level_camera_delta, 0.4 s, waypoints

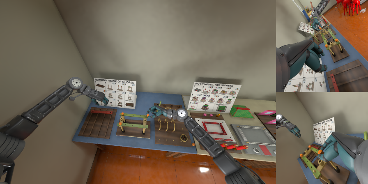R 79 625 309, -85 44 -30, -34 -2 94, 5, tips 15 32 124, 16 61 125, 6 44 69, -10 42 61. L -267 574 368, -1 100 0, -100 -1 0, 36, tips 15 -21 125, 24 -72 125, 6 -72 125, -10 -40 66. Base. Camera 856, 0 76 65, 100 0 0

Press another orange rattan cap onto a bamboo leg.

R477516515490508510495t500504499i501496499m500500500r500500500 L500500500500500500499t500500500i500500500m500500500r500500499
